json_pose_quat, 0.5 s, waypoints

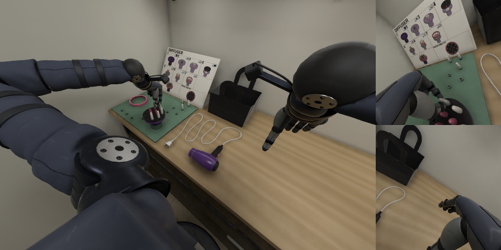R 434 76 235, 0 0 -100, 100 0 0, 96, tips 15 -12 123, 21 106 124, 4 106 125, -13 107 122, -28 104 102. L 336 551 137, 0 0 -100, -80 -60 0, 0, tips 16 -37 125, 17 -56 126, 7 -45 63, -10 -43 56, -22 -42 51. Base. Head 49 44. Camera 103 62 495, 47 54 -70, 76 -65 0
{"right": {"position": [0.434, 0.076, 0.235], "rotation": [0.000, -0.707, -0.707, 0.000], "gripper": 0.096, "thumb": [0.015, -0.012, 0.123], "index": [0.021, 0.106, 0.124], "middle": [0.004, 0.106, 0.125], "ring": [-0.013, 0.107, 0.122], "little": [-0.028, 0.104, 0.102]}, "left": {"position": [0.336, 0.551, 0.137], "rotation": [0.000, -0.896, 0.445, -0.002], "gripper": 0.000, "thumb": [0.016, -0.037, 0.125], "index": [0.017, -0.056, 0.126], "middle": [0.007, -0.045, 0.063], "ring": [-0.010, -0.043, 0.056], "little": [-0.022, -0.042, 0.051]}, "base": [0.000, 0.000, 0.000], "head": [0.859, 0.774]}

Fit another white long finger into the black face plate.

{"right": {"position": [0.435, 0.076, 0.235]}, "left": {"position": [0.336, 0.551, 0.131], "rotation": [0.000, -0.895, 0.445, -0.002], "thumb": [0.018, -0.049, 0.121], "index": [0.018, -0.044, 0.122], "middle": [0.006, -0.045, 0.063], "ring": [-0.011, -0.043, 0.056], "little": [-0.021, -0.042, 0.051]}}
